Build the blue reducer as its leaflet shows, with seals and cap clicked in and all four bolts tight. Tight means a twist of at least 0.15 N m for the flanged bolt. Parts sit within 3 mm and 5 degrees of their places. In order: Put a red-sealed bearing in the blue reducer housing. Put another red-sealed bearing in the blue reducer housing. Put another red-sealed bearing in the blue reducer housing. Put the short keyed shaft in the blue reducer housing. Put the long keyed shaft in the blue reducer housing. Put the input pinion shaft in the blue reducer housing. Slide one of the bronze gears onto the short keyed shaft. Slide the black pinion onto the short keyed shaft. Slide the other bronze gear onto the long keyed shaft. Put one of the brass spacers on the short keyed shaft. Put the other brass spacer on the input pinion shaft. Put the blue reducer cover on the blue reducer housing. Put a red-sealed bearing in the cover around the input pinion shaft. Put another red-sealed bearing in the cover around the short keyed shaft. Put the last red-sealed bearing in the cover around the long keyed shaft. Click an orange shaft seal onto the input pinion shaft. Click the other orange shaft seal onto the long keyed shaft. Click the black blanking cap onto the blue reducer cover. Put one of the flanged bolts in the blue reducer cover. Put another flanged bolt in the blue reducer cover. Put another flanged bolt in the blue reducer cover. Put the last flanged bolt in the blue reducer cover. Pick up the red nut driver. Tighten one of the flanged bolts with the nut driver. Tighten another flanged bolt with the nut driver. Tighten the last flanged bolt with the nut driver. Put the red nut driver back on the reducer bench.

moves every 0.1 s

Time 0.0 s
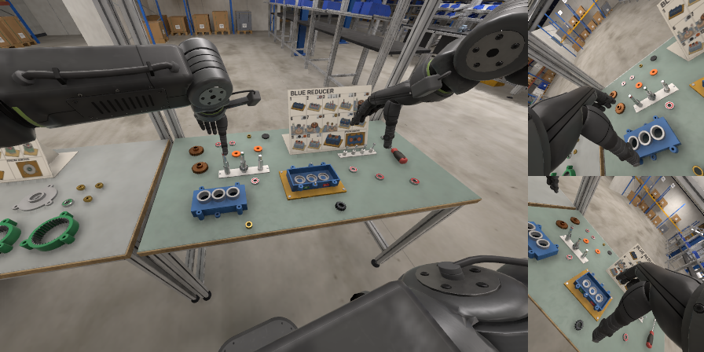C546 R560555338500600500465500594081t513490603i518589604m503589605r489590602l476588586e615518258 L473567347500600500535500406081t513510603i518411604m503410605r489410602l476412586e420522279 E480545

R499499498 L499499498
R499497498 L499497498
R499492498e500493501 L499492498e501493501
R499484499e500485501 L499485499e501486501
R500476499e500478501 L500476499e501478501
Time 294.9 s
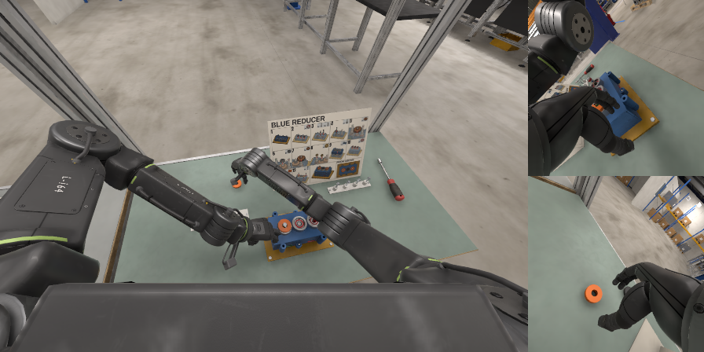C556 R476653352501600498444502583056t513505604i520573605m505574605r492534555l482533550e548611287 L500644286500600500402500479055t513495604i520427605m505427605r492466555l482467550e416565306 E500556

R474526513502514500500e467485511
R488521506e482490507
R498514502e494494505
R501507500501502500500e499496504
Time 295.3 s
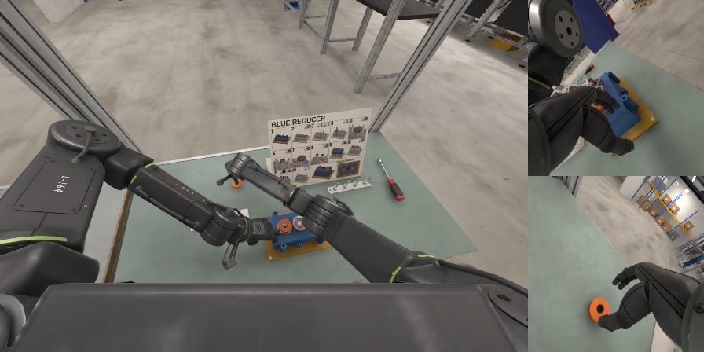C556 R469660355501600500454501589056t513505604i520573605m505574605r492534555l482533550e540607290 L500644285500600500402500479055t513495604i520427605m505427605r492466555l482467550e416565306 E500556

Re501497503
hold
hold
hold
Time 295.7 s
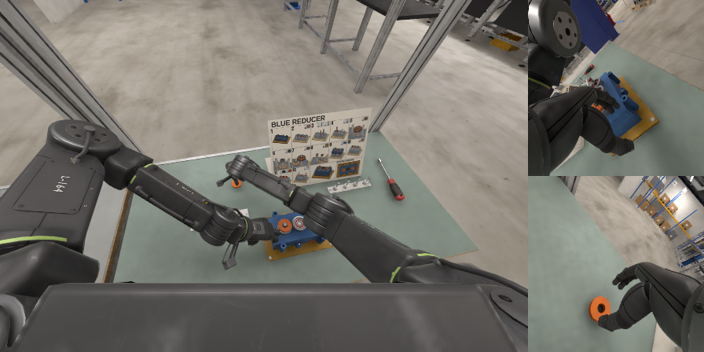C556 R469661356501600500455500589056t513505604i520573605m505574605r492534555l482533550e540606290 L500644286500600500402500479055t513495604i520427605m505427605r492466555l482467550e416565306 E500556

hold
hold
R502499499 L502500499
R503499499 L503500500
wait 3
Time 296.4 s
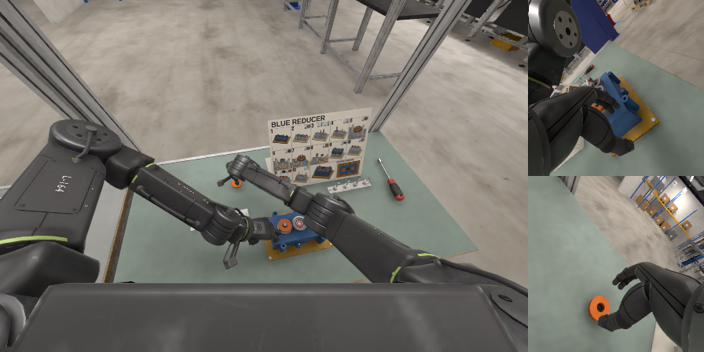C556 R469661356501600500455500589056t513505604i520573605m505574605r492534555l482533550e540606290 L501644286500600500402500479055t513495604i520427605m505427605r492466555l482467550e417565306 E500556

hold
R503507498500500501500e502498502 L488505498
R505515498e503497503 L475510498
R505522498e501496504 L463516498e457509473
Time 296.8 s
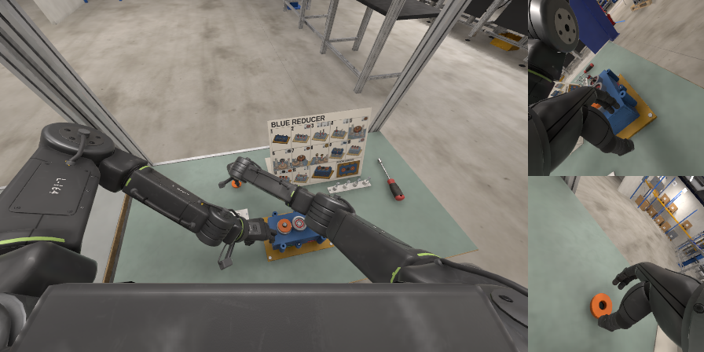C556 R470664355500600500455500589056t513505604i520573605m505574605r492534555l482533550e540606291 L496646286500600500402500479055t513495604i520427605m505427605r492466555l482467550e413566304 E500556

R504523499e498495504 L458518499e451512465
R502521499e495495504 L462516499e456512465
R501516499e495495503 L471512499500500500500e467508471
R501509499e496496502 L484507499e481504482
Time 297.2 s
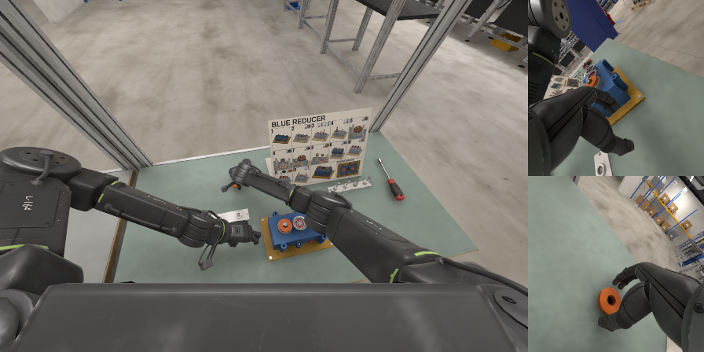C556 R471670356500600500455500589056t513505604i520573605m505574605r492534555l482533550e541604292 L485651286500600500402500479055t513495604i520427605m505427605r492466555l482467550e400569294 E500556

L494503499
hold
Rt500504500i500498500m500497500
Rt500509500i500492500m500492500
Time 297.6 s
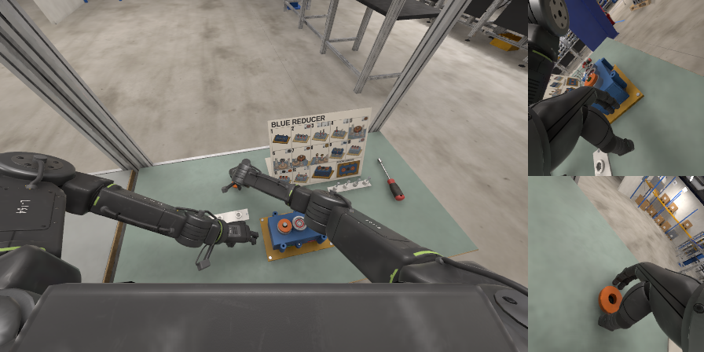C556 R471671355500600500455500589054t513506604i520573605m505573605r492534555l482533550e540604292 L484652286500600500402500479055t513495604i520427605m505427605r492466555l482467550e397570291 E500556

Rt500512500i500488500m500488500
R501500499t500502500i500499500m500499500e500496502
Rt500506500i500499500m500498500r500500499l500500499
Rt501511498i500497499m500497499r500500497l501500498
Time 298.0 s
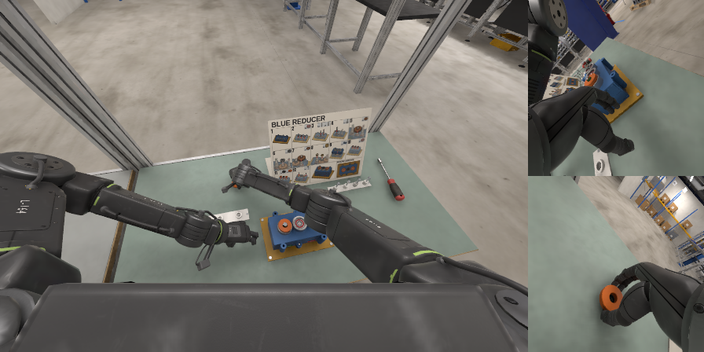C556 R471672355500600500455500589040t513514605i520567606m505566605r492534555l482533550e540604293 L484652286500600500402500479055t513495604i520427605m505427605r492466555l482467550e397570292 E500556

Rt501512498i500495499m500495499
Rt501512498i499493499m500493499r500500498l501500498
R501498499r500500498l500500498
R501495499r500500498l500500498
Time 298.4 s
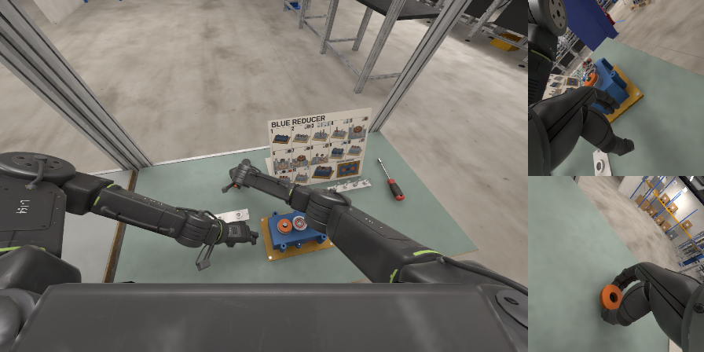C556 R471671355500600500455500589038t513515604i520566605m505566605r492534552l483533547e540603293 L484652286500600500402500479055t513495604i520427605m505427605r492466555l482467550e397570291 E500556

R501492499r500500498l500500498e503496504
R501486499e508492509
R501481499r500500498l500500498e511487512
R502478498e511488512
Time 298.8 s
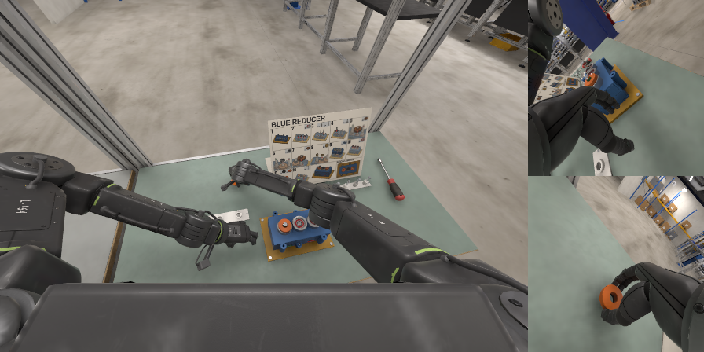C556 R471668356500600500455500589038t513515604i520566605m505566605r492534550l482533545e542601295 L484652286500600500402500479055t513495604i520427605m505427605r492466555l482467550e397570292 E500556

R501479498
R502485498t500512498r499501498l500501499
hold
hold
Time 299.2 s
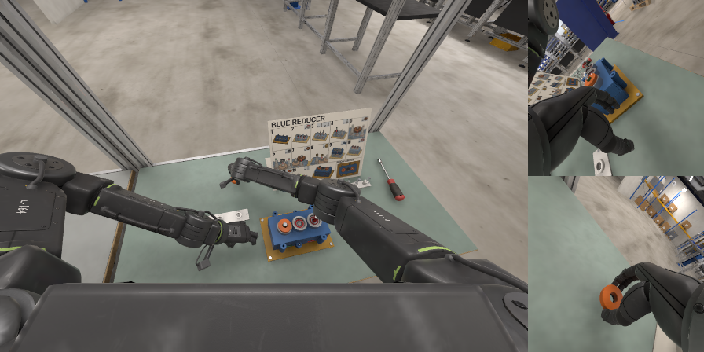C556 R471663355500600500455500589038t513515604i520566605m505566605r491534548l482534544e545599297 L484652286500600500402500479055t513495604i520427605m505427605r492466555l482467550e397570291 E500556

hold
hold
R501491492 L489499504500496500500e487501486
R501482482 L476499510500491500500e475498474
R501470471 L459499517500484500500e462495457
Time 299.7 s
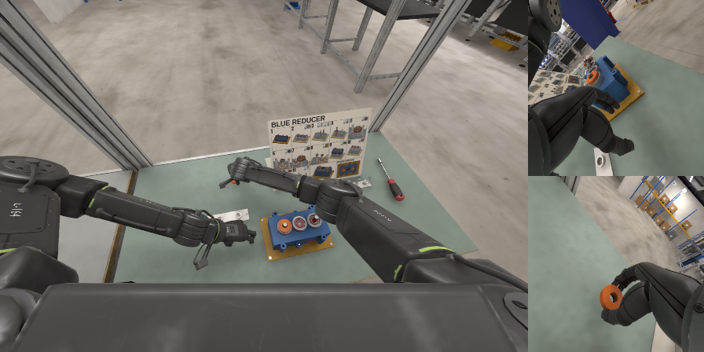C556 R471661353500600500455500589038t512515604i520566605m505566605r491534548l482534544e547599297 L480652287500600500403500476055t513495604i520427605m505427605r492466555l482467550e394570288 E500556

R500462462 L447500523500480500500e460491449
R501457457 L440500527500477500500e462487446
R502456455 L438500530500476500500e469483451
R502459459e514493505 L438500533500475501500e476485455
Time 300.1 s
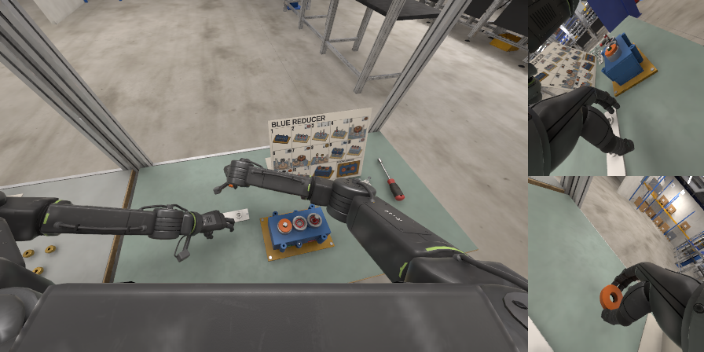C556 R471649343500600501455499589038t512515604i520566605m505566605r491534548l482534544e555600298 L465652294500600499410500456055t513495604i520427605m505427605r492466555l482467550e381566271 E500556

R502465466e510486510 L440500536501475501500
R502474474e507483512 L441500539501475501500
R501481481e504484511 L443499541501475501500
Re502489507 L445499544500475501500
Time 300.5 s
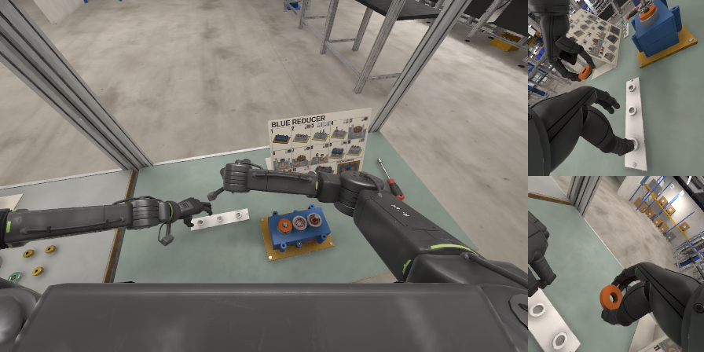C556 R471638332499600501455499589038t512515604i520566605m505566605r491534548l482534544e558595301 L443652308500600500428500431055t513495604i520427605m505427605r492466555l482467550e376562261 E500556

L448499547500475500500
R502498497 L450499549500475500500
L452498551501476501500
L452498551501476501500
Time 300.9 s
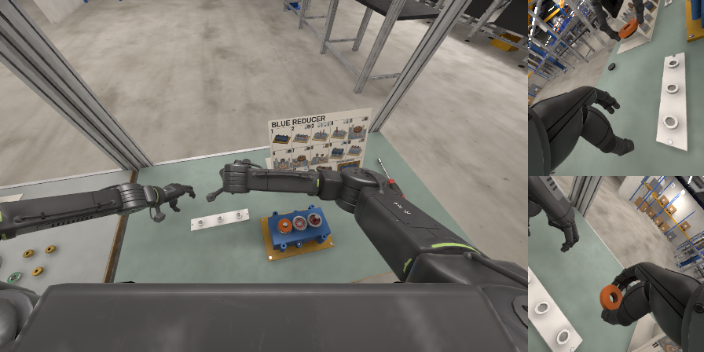C556 R471637330500600500455500589038t512515604i520566605m505566605r491534548l482534544e558594302 L426652324501600499450500413055t513495604i520427605m505427605r492466555l482467550e376561260 E500556

R501499499 L454498551501476501500
L458498547501478501500
L464498540501480501500
L473498531501485501500
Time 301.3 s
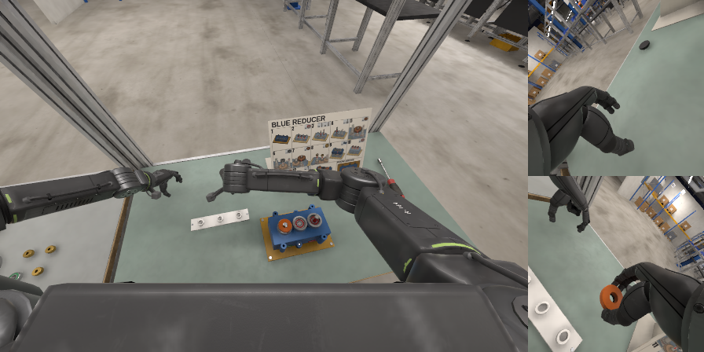C556 R471637330500600500455500589038t512515604i520566605m505566605r491534548l482534544e558594302 L411652340500600500473500404055t513495604i520427605m505427605r492466555l482467550e378561265 E500556

L482498521500489501500
L491499512
hold
hold
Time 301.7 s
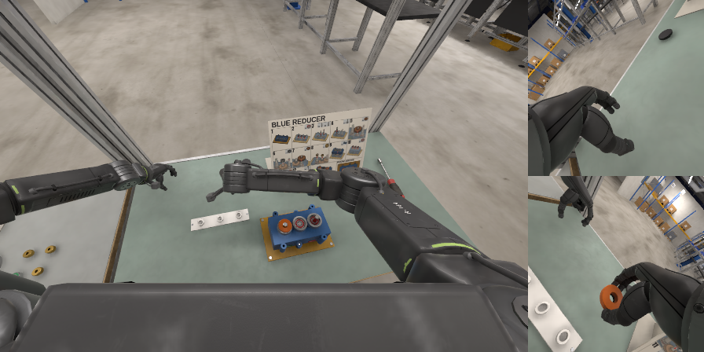C556 R471637330500600500455500589038t512515604i520566605m505566605r491534548l482534544e558594302 L406652345500600499483499402055t513495604i520427605m505427605r492466555l482467550e379562268 E500556

L501499499501500500500
hold
hold
hold
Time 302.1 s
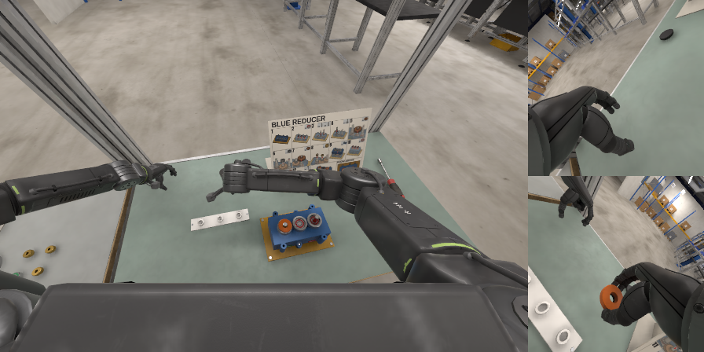C556 R471637330500600500455500589038t512515604i520566605m505566605r491534548l482534544e558594302 L406652345500600500483500402055t513495604i520427605m505427605r492466555l482467550e379562268 E500556

L502499499 B500499496
B500495485
B499490469
B498485454
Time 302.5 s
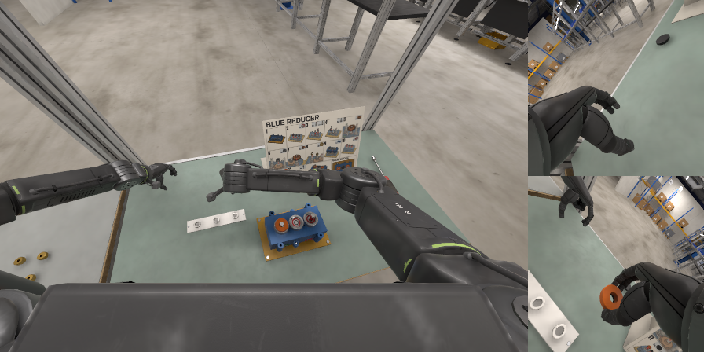C556 R472637330500600500455500589038t512515604i520566605m505566605r491534548l482534544e560594302 L407652346501600500483500402055t513495604i520427605m505427605r492466555l482467550e381562268 E500556

B497482442
B497479434
L501499498 B497478430
B497478431
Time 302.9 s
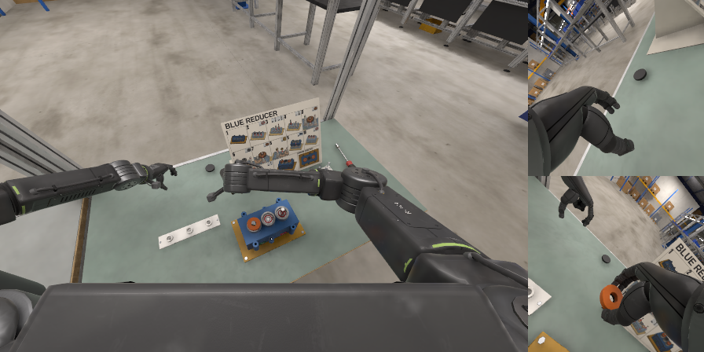C556 R471637330500600500455500589038t512515604i520566605m505566605r491534548l482534544e562594300 L406652345500600500483500402055t513495604i520427605m505427605r492466555l482467550e381562271 E500556

B497479435
B498482444
B499486457
B499491472
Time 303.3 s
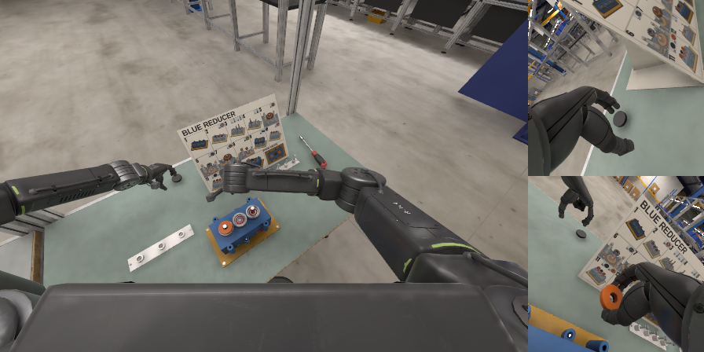C556 R470637330500600500455500589038t512515604i520566605m505566605r491534548l482534544e557594302 L405652345500600500483500402055t513495604i520427605m505427605r492466555l482467550e378562268 E500556

B500496487
hold
hold
hold
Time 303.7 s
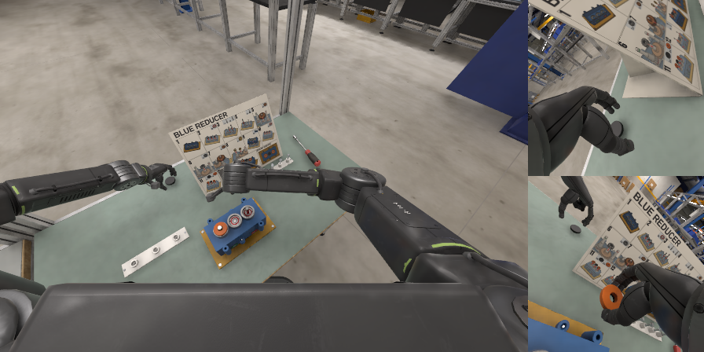C556 R471637330500600500455500589038t512515604i520566605m505566605r491534548l482534544e558594302 L406652345500600500483500402055t513495604i520427605m505427605r492466555l482467550e379562268 E500556

hold
Rt500511498i500494500m500493498r500501499l500501499
hold
hold
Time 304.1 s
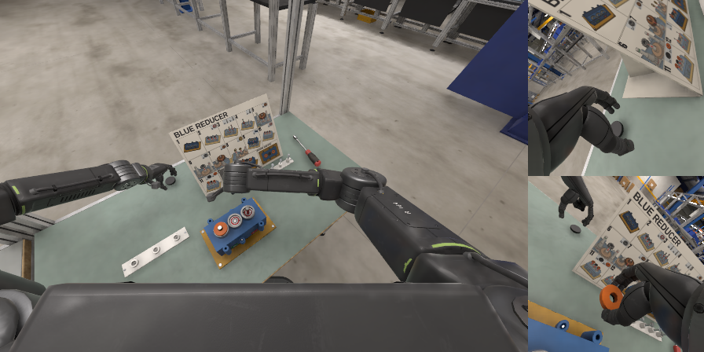C556 R471637330500600500455500589038t512515604i520566606m505565605r491535547l482535543e558594302 L406652346500600500483500402055t513495604i520427605m505427605r492466555l482467550e379562268 E500556

hold
R508496490500498500500e509494503 L494500507
R517492480500495500500e520486507 L487501515
R527487467500492500500e531473512 L478504526500499500500e512499524
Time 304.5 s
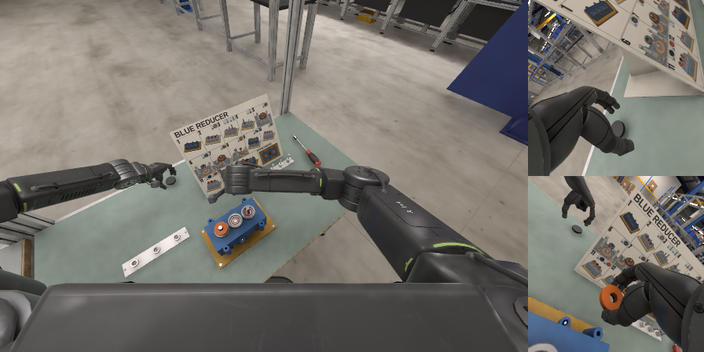C556 R473636328500600500453500588038t512515604i520566606m505565605r491535547l482535543e561592303 L405652348500600500483500402055t513495604i520427605m505427605r492466555l482467550e380562270 E500556

R534485459500491500500e535463514 L471508532e516505529
R535486457499491500500e533459513 L472513531501498501500e517513527
R532491461499491499500e527461511 L477518525501498501500
R523498471e517472507 L486518515
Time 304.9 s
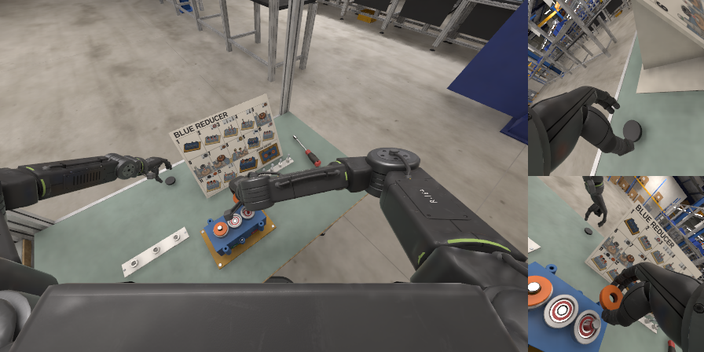C556 R481632317499600501446498584038t512515604i520566606m505565605r491535547l482535543e571581306 L396655356500600500484500401055t513495604i520427605m505427605r492466555l482467550e384564277 E500556

R514504481499495499500t502512498r500501500e509481505 L493516506
R507506490 L497510501
hold
hold
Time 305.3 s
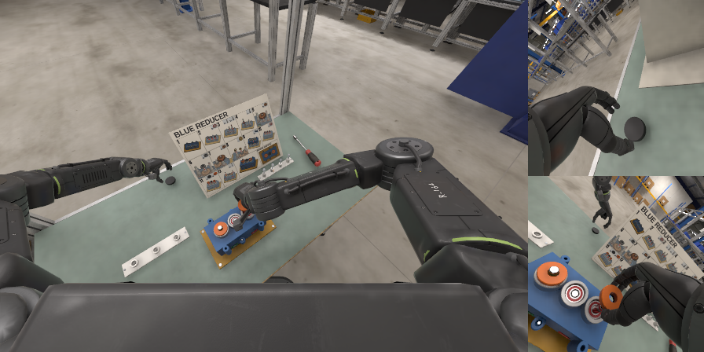C556 R486633311500600501441499581038t513515604i520566606m505565605r492536547l482535543e574576308 L394661359500600500484500401055t513495604i520427605m505427605r492466555l482467550e387569279 E500556

R502500499 L501500499
hold
hold
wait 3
L502498498
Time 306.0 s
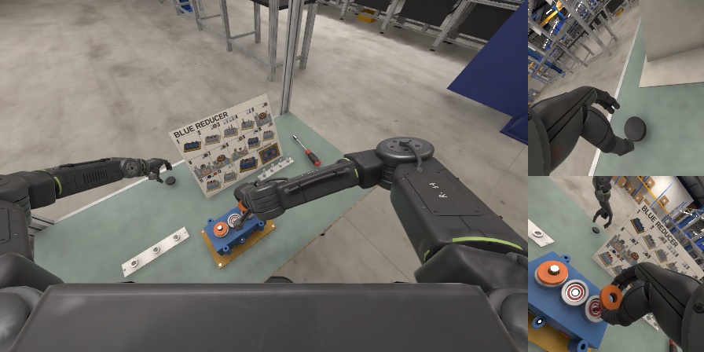C556 R486633311500600500441500581038t513515604i520566606m505565605r492536547l482535543e574576308 L393661359500600500485500401055t513495604i520427605m505427605r492466555l482467550e387569279 E500556

L502497498
hold
hold
hold
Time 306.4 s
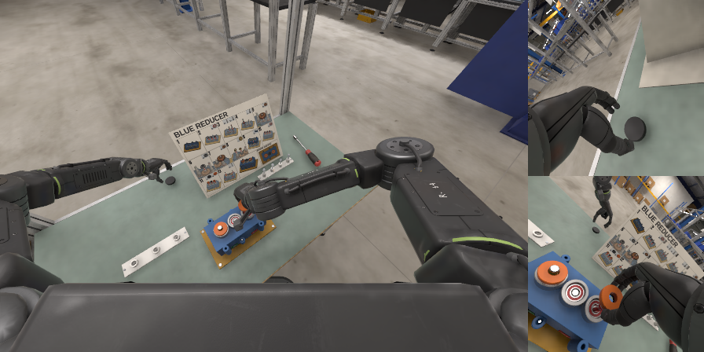C556 R486633311500600500441500581038t513515604i520566606m505565605r492536547l482535543e574576308 L393661359500600500485500401055t513495604i520427605m505427605r492466555l482467550e387569279 E500556

R504505498499500501500
R506510497499500502500
R506511497
R504509498
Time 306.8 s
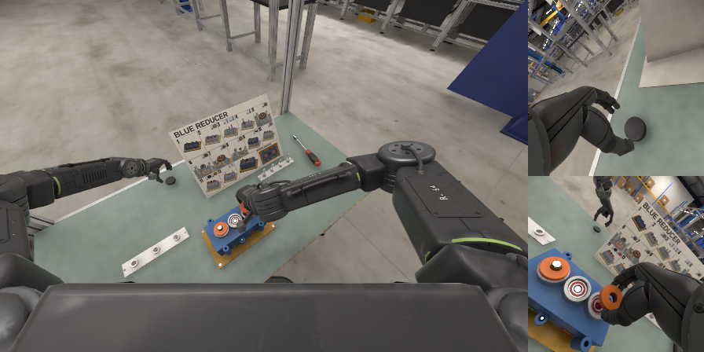C556 R487636311499600499441500581038t513515604i520566606m505565605r492536547l482535543e575578306 L393661359500600500485500401055t513495604i520427605m505427605r492466555l482467550e387569279 E500556

R502507499
R501506499
hold
hold
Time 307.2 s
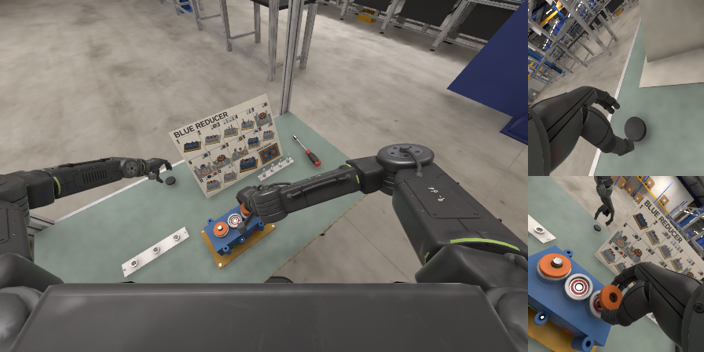C556 R487638311499600499441500581038t513515604i520566606m505565605r492536547l482535543e576579306 L393661359500600500485500401055t513495604i520427605m505427605r492466555l482467550e387569279 E500556

R501500499
hold
Rt500512498i499494499
hold
R501502499
R501507499
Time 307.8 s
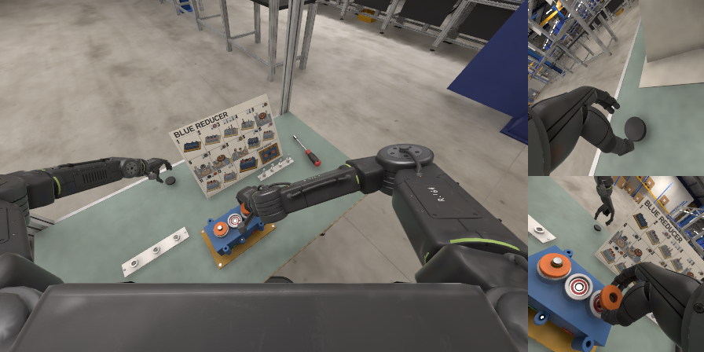C556 R487638311499600499441500581038t513515604i520565605m505565605r492536547l482535543e576579306 L393661359500600500485500401055t513495604i520427605m505427605r492466555l482467550e387569279 E500556

R501512499
R501514499
R501514498
R501511498e498504499
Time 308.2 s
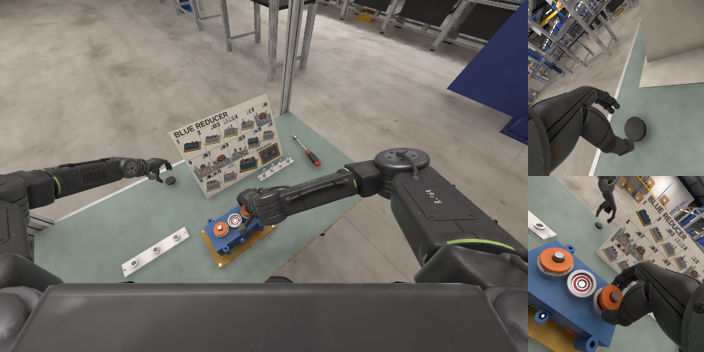C556 R487642311499600499441500581038t513515604i520565605m505565605r492536547l482535543e575582305 L393661359500600500485500401055t513495604i520427605m505427605r492466555l482467550e387569279 E500556

R501508499t500506499i499497499m500497499
R501504499500501500500t501500500i500500501m500499500
Rt500499500i500501500m500501500
Rt500499500i500502500m500502500
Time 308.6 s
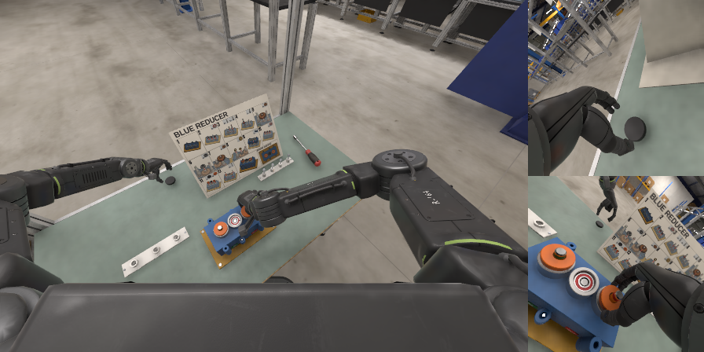C556 R487644311499600499441500581040t513513604i520566606m505565605r492536547l482535543e575583305 L393660359500600500485500401055t513495604i520427605m505427605r492466555l482467550e387569279 E500556

R501497499500500500500t500498500i500502499m500503500
R501493499501499499500t500498500i500503500m500504501
R500489499t500496500i500503500m500505500r500499503l500499503
R500488499m500502500
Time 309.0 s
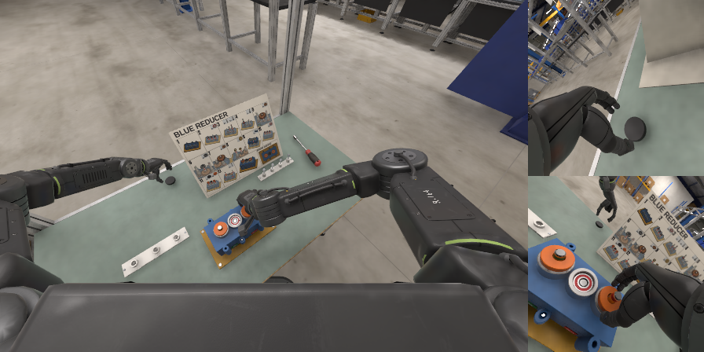C556 R487643311499600500441500581045t513511604i520569605m505569605r492536547l482535543e575582305 L393660359500600500485500401055t513495604i520427605m505427605r492466555l482467550e387569279 E500556

R499490499t500507500i500493500m500493500r500498508l501498507
R500493499t500513500i500488500m500488500
Ri500488500m500488500
R501498499t500503500i500498500m500499500r500500501
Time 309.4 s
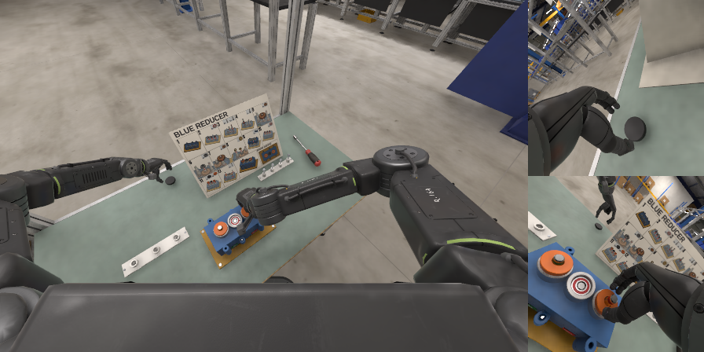C556 R487640311500600500441500581027t513520605i520560605m505560605r492534555l482533550e575581306 L393660359500600500485500401055t513495604i520427605m505427605r492466555l482467550e387569279 E500556

Rt501507498i499497499m500497499r500500498l500501498
Rt500499500i500499500m500499500r500500501l500501500
R501501499t500502500i500496500m500497500r500500501
R501503499t500505499i500495499m500496499r500500498l500500499
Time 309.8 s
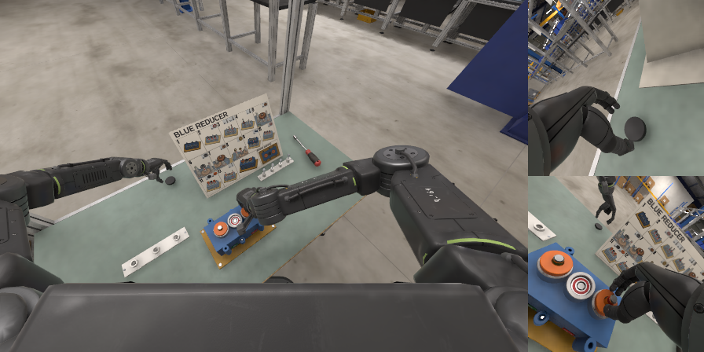C556 R487640311500600500441500581023t513522604i520557605m505558605r492534556l482533550e575581306 L393660359500600500485500401055t513495604i520427605m505427605r492466555l482467550e387569279 E500556

R501505499t500499500i500499500m500500501r500501500l500499500
R501507499t500498501m500500501r500500501
R501508499
R501508499
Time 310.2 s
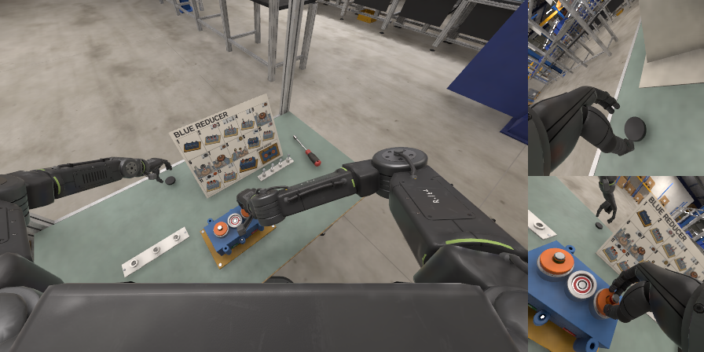C556 R487642311500600500441500581021t513523604i520556605m505557605r492534555l482533550e574582305 L393660359500600500485500401055t513495604i520427605m505427605r492466555l482467550e387569279 E500556

R502508499t500499500i500501500
hold
hold
hold
R502503499
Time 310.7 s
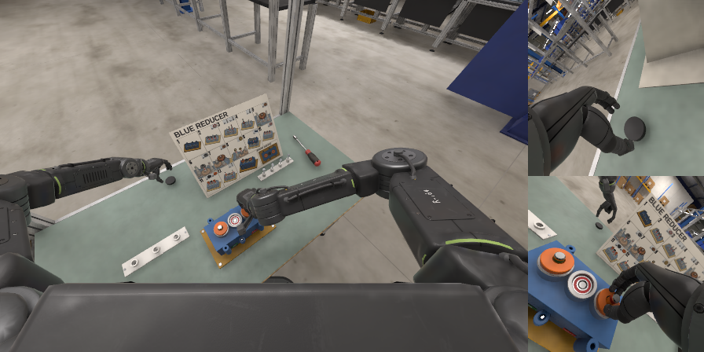C556 R487642312499600500441499580021t513523604i520556605m505557605r492534556l482532550e574582306 L393660360500600500485500401055t513495604i520427605m505427605r492466555l482467550e387569280 E500556

R502498499t500495501i500505501m500504501e499495502
R502496499t500487500i500512500m500511500e499495502
R501495499t500479500i500520500m500518500
Rt500487500i500513500 L502498498
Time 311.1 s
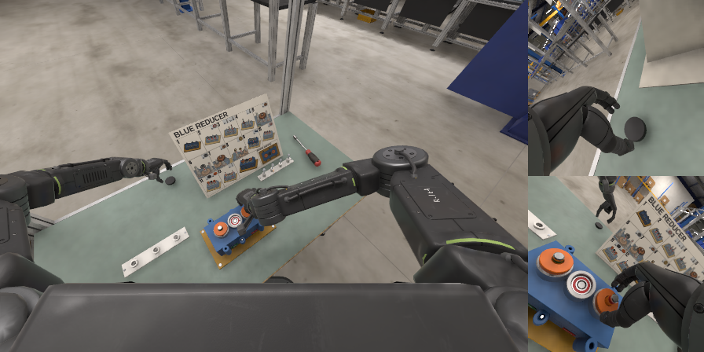C556 R487641311500600500441500581051t513508604i520572605m505571605r492534556l482532550e574581305 L393661359500600500485500401055t513495604i520427605m505427605r492466555l482467550e387569279 E500556

R500497500t500495500i500504500m500505500
R500500500t500501500m500499500
R500504500i500498500
R501507499
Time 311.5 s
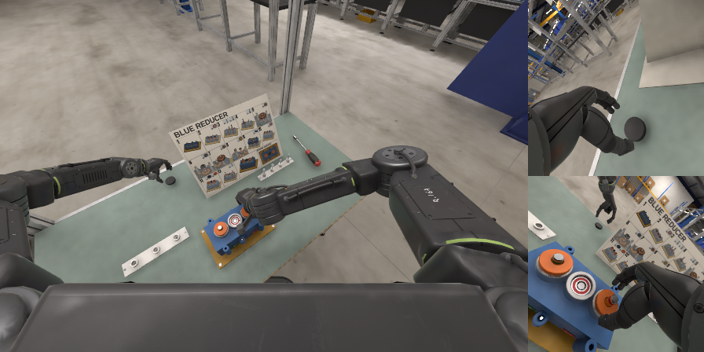C556 R487642311500600500441500581053t513506604i520572605m505572605r492534556l482532550e574581306 L394661359500600500485500401055t513495604i520427605m505427605r492466555l482467550e387569279 E500556

R501509499t500503500i500498500m500497500
R501508499t500509500i500492500m500492500
R501506499t500502500i500499500m500499500
Rt500507500i500497500m500497500r500500498l500501499
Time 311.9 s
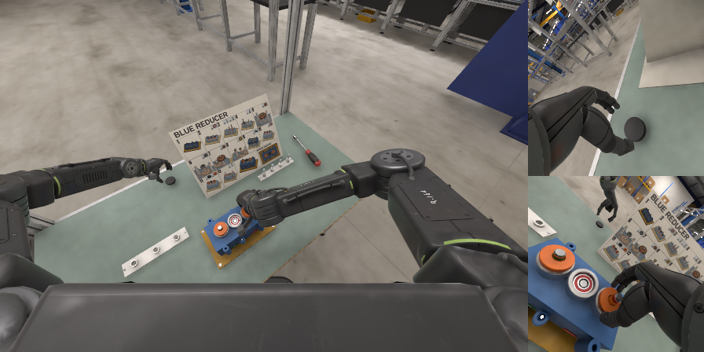C556 R487644311500600500441500581045t512510604i520568606m505568605r492534556l482532550e574582305 L394661359500600500485500401055t513495604i520427605m505427605r492466555l482467550e387569279 E500556

Rt500507499m500498499l501500498
Rt501508499i500496499m500496499r500500497l501500498
Rt501508499i500496499m500497499l501500498
Rm500497500r500500498l500500498
Rt500508499r500500498l500500498
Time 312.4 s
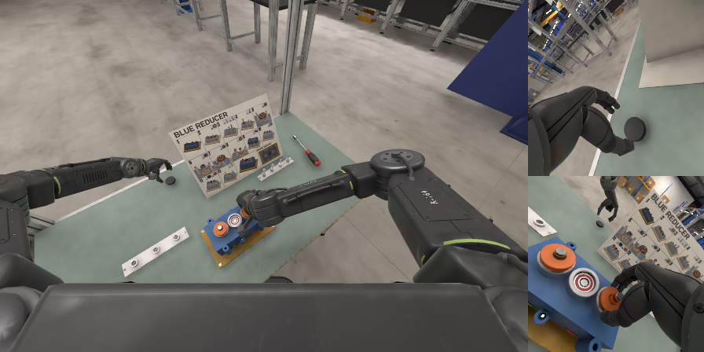C556 R487644311500600500441500581039t513513604i520565605m505565605r492534552l482533547e574583305 L393660359500600500485500401055t513495604i520427605m505427605r492466555l482467550e386569280 E500556

Rr500500498l500500498
R500498499r500500498l500501498
R501498499t501507499i500498500m500497499r500501498
R501497499
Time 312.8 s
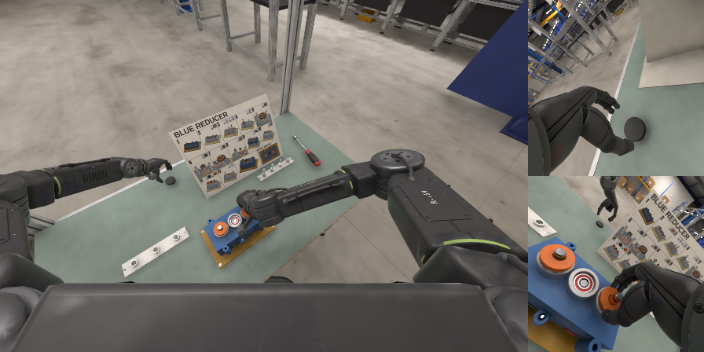C556 R487644311500600500441500581035t512515604i520563605m505563605r492534550l482534544e574583305 L393661359500600500485500401055t513495604i520427605m505427605r492466555l482467550e387569279 E500556

Rt501507499i500498500r500501499l500501499
Rm500497500r500501499
hold
Ri499497500
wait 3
Le499509495
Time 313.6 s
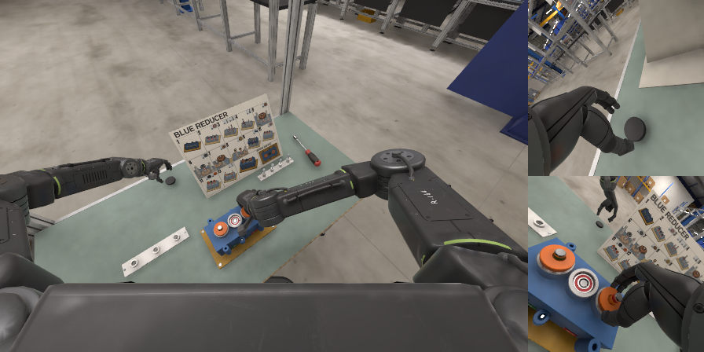C556 R487644311500600500441500581039t512513604i520564605m505564605r492535548l482535544e574582305 L393661359500600500485500401055t513495604i520427605m505427605r492466555l482467550e387569279 E500556

Le498515490
Le498519488
Le499520488
Le500520488
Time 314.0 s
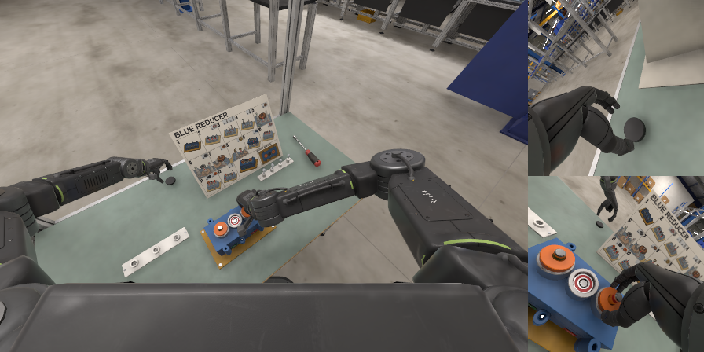C556 R487644311500600500441500581039t512513604i520564605m505564605r492535548l482535544e574583305 L394661359500600500485500401055t513495604i520427605m505427605r492466555l482467550e386574276 E500556

Le500520488
Le501521488
L501499499e503523489
Le504521490
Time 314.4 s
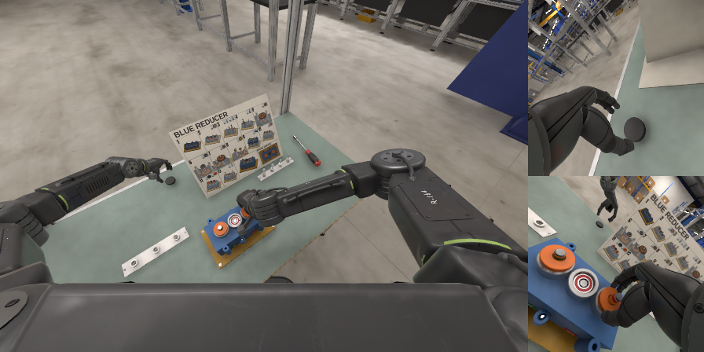C556 R487644311500600500441500581039t512513604i520564605m505564605r492535548l482535544e574582305 L394660359500600500484500401055t513495604i520427605m505427605r492466555l482467550e386580272 E500556

hold
hold
L501499499
hold
hold
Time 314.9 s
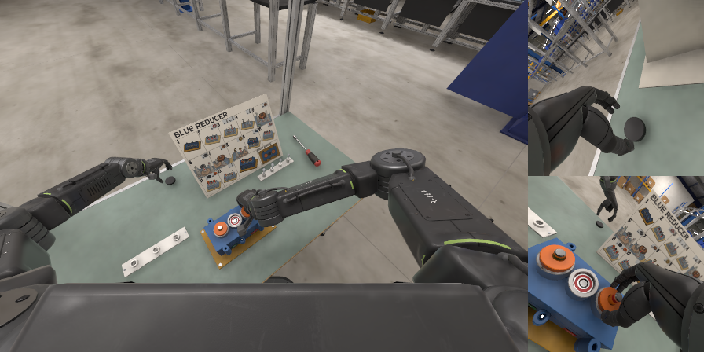C556 R487644311500600500441500581039t512513604i520564605m505564605r492535548l482535544e574582305 L394660359500600500485500401055t513495604i520427605m505427605r492466555l482467550e386583270 E500556

R500499499500501500500t500507500i500498500m500497500 L502508498
Rt500502500i500499500m500499500 L504516498
Rt500499500i500501500m500501500 L504523498
R501497499500500500500 L503524499
